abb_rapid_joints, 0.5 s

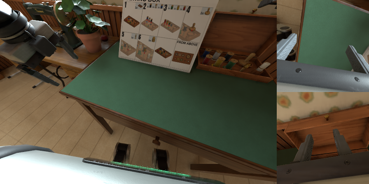R joints 98 62 -78 86 -129 55 43, 648 -416 1035, 91 -18 -38, -19 -98 0, 43. L joints 133 82 -108 132 101 -93 -50, 337 300 902, 26 -5 -97, 95 -17 26, 108. Torso joints 236. Base. Head 8 52. Camera 114 10 1103, 61 9 -79, 14 -99 0
T_ROB_R: MoveAbsJ [98.1,62.0,-77.6,86.2,-129.3,54.8,42.7], vmax, fine, tool0;
T_ROB_R: g_MoveTo 43.5;
T_ROB_L: MoveAbsJ [133.2,82.4,-108.4,132.1,101.0,-92.8,-50.2], vmax, fine, tool0;
T_ROB_L: g_MoveTo 107.6;
Set_torso [236.4];
Set_base [0.0,0.0,0.0];
Set_head [8.0,51.9];

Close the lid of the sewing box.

T_ROB_R: MoveAbsJ [97.2,52.4,-77.6,67.0,-124.8,50.3,33.2], vmax, fine, tool0;
T_ROB_R: g_MoveTo 37.8;
Set_base [-0.2,0.0,0.0];
Set_head [7.8,51.9];
